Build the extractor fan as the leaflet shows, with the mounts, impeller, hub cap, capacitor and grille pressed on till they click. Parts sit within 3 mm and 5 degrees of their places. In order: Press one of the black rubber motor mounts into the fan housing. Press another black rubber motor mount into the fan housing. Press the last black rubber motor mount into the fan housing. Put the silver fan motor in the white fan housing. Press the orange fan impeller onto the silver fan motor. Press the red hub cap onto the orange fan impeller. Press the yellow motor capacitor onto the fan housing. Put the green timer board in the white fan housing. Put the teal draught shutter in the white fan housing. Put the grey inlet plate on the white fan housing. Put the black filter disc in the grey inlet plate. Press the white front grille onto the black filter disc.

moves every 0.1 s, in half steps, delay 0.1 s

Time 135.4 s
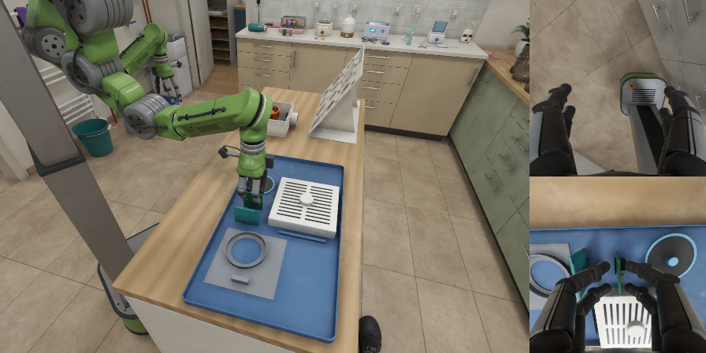C540 R496629386499600500523500597015t519485647i518516647m482516646r482484647e424584413 L389629553501600502567500425126t518574647i518426647m482426647r482574647e346591494

Rt500506500i500495500m500495500r500505500
Rt500506500i500495500m500495500r500505500
Rt500506500i500495500m500495500r500505500
Rt500505500i500495500m500495500r500505500
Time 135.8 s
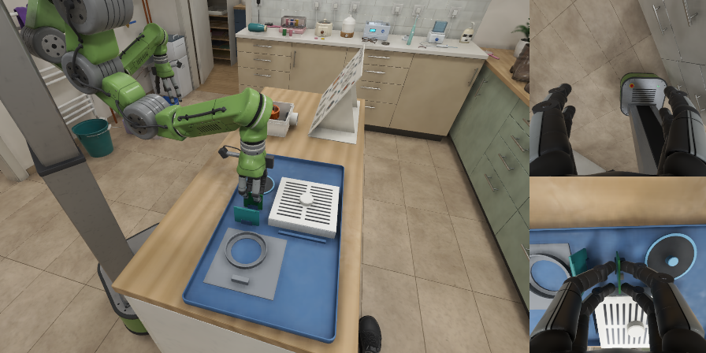C540 R496629386499600500523500597002t519492647i518510647m482510647r482490647e424584413 L389629553501600502567500425126t518574647i518426647m482426647r482574647e346591494

Ri500495500m500495500r500505500
Rt500500499i500500499m500499500r500505500
Rt500505498i500495498m500496498r500503498
Rt500509496i500490495m500491495r500508495
